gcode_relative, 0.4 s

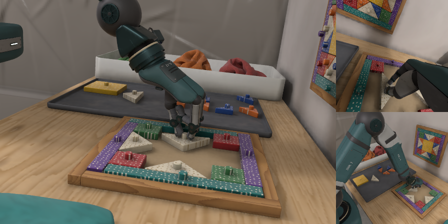R 578 -70 826, 14 23 -96, 86 -51 0, 2, tips 14 33 125, 16 57 126, 7 44 68. Base. Camera 586 -661 1033, -7 96 -28, 99 10 9

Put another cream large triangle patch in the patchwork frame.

G91 G1 X3.2 Y30.0 Z-0.7 A2.4 B-1.3 C0.3 S0.0
